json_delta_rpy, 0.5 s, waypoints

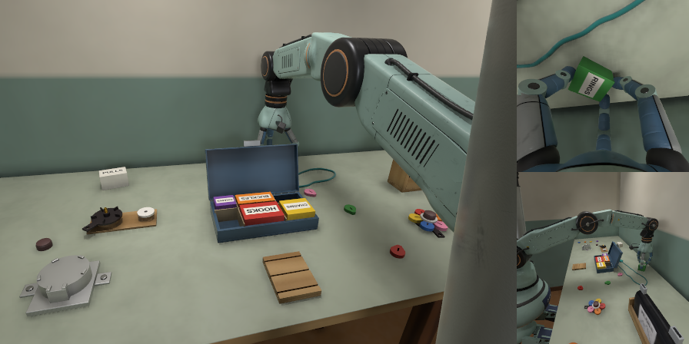R 663 -8 37, 0 0 -100, 66 75 0, 47, tips 0 -52 147, 17 13 149, -17 13 148. Base. Camera -95 313 386, 84 -31 -44, -33 -94 4

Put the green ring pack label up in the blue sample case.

{"arm": {"position": {"x": -8.3, "y": -11.1, "z": 36.0}, "grip": 0.23, "thumb": {"thumb_x": 0.0, "thumb_y": 12.1, "thumb_z": -0.9}, "index": {"index_x": -2.1, "index_y": -5.2, "index_z": -1.1}, "middle": {"middle_x": 1.6, "middle_y": -4.9, "middle_z": -1.5}}}
